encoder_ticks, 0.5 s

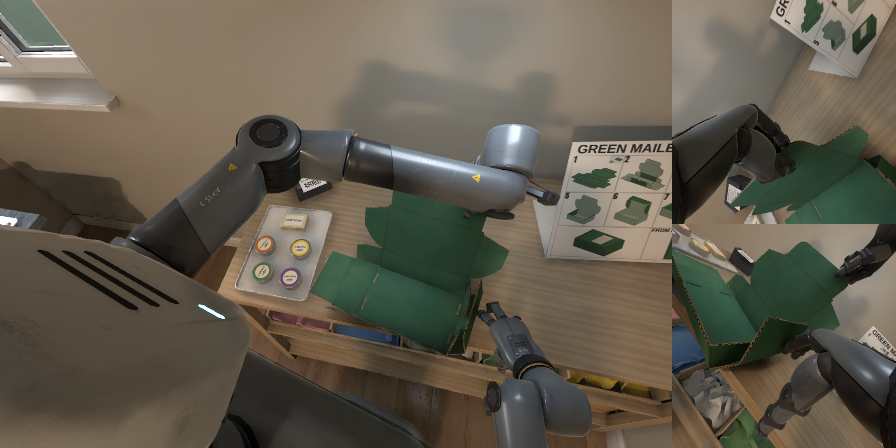R joints -32 28 -15 128 30 -39 -21, 403 -216 857, 25 8 -97, 82 52 25, 96, tips 17 -13 122, 29 101 124, 6 107 125, -13 40 67. L joints 89 17 -86 77 69 -85 74, 584 -93 1038, -27 26 -93, -96 1 28, 8, tips 17 -32 124, 24 -55 125, 6 -57 125, -13 -40 67. Torso joints 753. Base. Camera 112 -113 1649, 45 36 -82, 44 -89 -15
1687,2366,1883,3504,2392,1610,1810,96,17,-13,122,29,101,124,6,107,125,-13,40,67,3064,2236,1070,2926,2828,1084,2889,8,17,-32,124,24,-55,125,6,-57,125,-13,-40,67,753,0,0,2048

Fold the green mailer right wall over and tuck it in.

1687,2366,1883,3504,2392,1609,1810,96,17,-13,122,29,105,124,6,107,125,-13,40,67,3062,2240,1069,2934,2826,1084,2893,0,18,-47,120,23,-46,123,6,-48,122,-13,-40,66,753,0,0,2048
